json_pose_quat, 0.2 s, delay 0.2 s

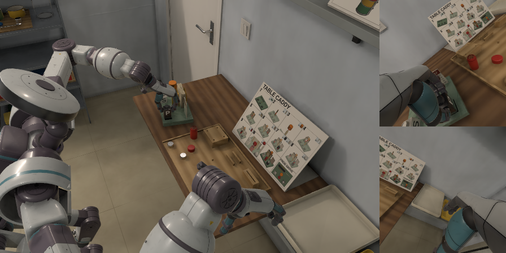R 675 -497 337, 0 0 -100, 100 0 0, 119, tips 21 -14 152, 30 130 154, 6 130 155. L 636 360 86, 0 0 -100, -100 5 0, 33, tips 21 -29 153, 33 -82 154, 9 -83 155. Camera 386 -908 1122, 21 71 -67, 96 -28 0
{"right": {"position": [0.675, -0.497, 0.337], "rotation": [0.000, -0.707, -0.707, 0.000], "gripper": 0.119, "thumb": [0.021, -0.014, 0.152], "index": [0.030, 0.130, 0.154], "middle": [0.006, 0.130, 0.155]}, "left": {"position": [0.636, 0.360, 0.086], "rotation": [0.000, -0.691, 0.723, 0.002], "gripper": 0.033, "thumb": [0.021, -0.029, 0.153], "index": [0.033, -0.082, 0.154], "middle": [0.009, -0.083, 0.155]}}

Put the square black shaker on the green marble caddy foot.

{"right": {"thumb": [0.021, -0.013, 0.152]}, "left": {"position": [0.638, 0.360, 0.076], "gripper": 0.018, "thumb": [0.022, -0.046, 0.149], "index": [0.033, -0.075, 0.153], "middle": [0.008, -0.074, 0.152]}}
